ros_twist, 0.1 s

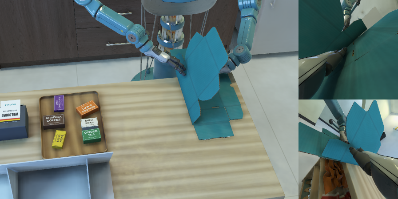R 400 -127 811, 15 18 -97, 62 75 23, 31, tips 56 104 74, 27 146 90, 5 153 102. L 456 56 755, 10 -33 -94, -27 90 -34, 29, tips 55 -104 74, 28 -143 97, 4 -154 102. Base. Camera 1845 -530 2222, -67 16 -73, 18 98 5

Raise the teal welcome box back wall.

right_twist: {linear: {x: -0.012, y: 0.039, z: -0.011}, angular: {x: -0.21, y: 0.16, z: -0.07}}
right_gripper: {position: 0.032}
right_thumb: {thumb_x: 0.000, thumb_y: 0.000, thumb_z: 0.000}
right_index: {index_x: 0.009, index_y: 0.012, index_z: 0.004}
right_middle: {middle_x: 0.000, middle_y: 0.000, middle_z: 0.000}
left_twist: {linear: {x: 0.000, y: 0.000, z: 0.000}, angular: {x: 0.00, y: 0.00, z: 0.00}}
left_gripper: {position: 0.014}
left_thumb: {thumb_x: 0.000, thumb_y: 0.000, thumb_z: 0.000}
left_index: {index_x: 0.000, index_y: 0.000, index_z: 0.000}
left_middle: {middle_x: 0.000, middle_y: 0.000, middle_z: 0.000}
cmd_vel: {linear: {x: 0.000, y: 0.000}, angular: {z: 0.00}}
